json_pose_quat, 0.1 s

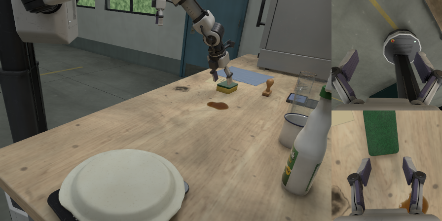R 779 -253 65, 43 25 -87, 57 -82 5, 58. L 564 248 229, 0 0 -100, 0 -100 0, 96. Camera 347 -1163 346, 19 89 -42, 98 -17 8
{"right": {"position": [0.779, -0.253, 0.065], "rotation": [0.054, -0.919, -0.298, -0.252], "gripper": 0.058}, "left": {"position": [0.564, 0.248, 0.229], "rotation": [0.000, -1.000, 0.000, 0.001], "gripper": 0.096}}

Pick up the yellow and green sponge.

{"right": {"position": [0.802, -0.233, 0.066], "rotation": [0.101, -0.899, -0.323, -0.279]}}
